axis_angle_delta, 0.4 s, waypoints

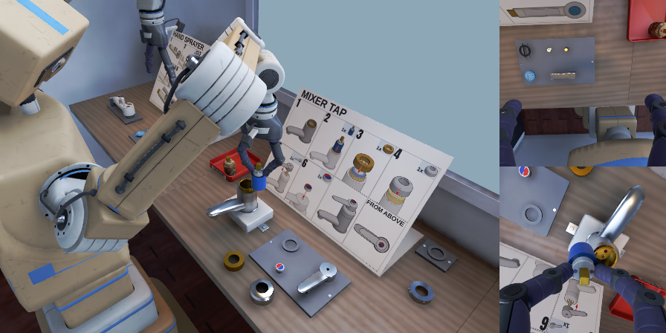R 401 -255 179, 0 3 -100, -42 91 2, 19, tips 0 -17 145, 0 19 146. L 382 147 271, 0 0 -100, 0 -100 0, 126, tips 0 75 146, 0 -74 147. Base. Camera -17 -727 677, 50 61 -62, 77 -64 0

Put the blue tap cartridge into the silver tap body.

right position: -0.1 3.4 -0.3; rotation: 0.08 0.02 -1.00 20.0; gripper: 0.4; thumb: 0.0 1.4 -0.6; index: 0.0 -2.7 -1.3
left position: 0.0 0.0 0.0; rotation: -0.98 -0.11 0.14 0.1
base: 0.0 0.0 0.0
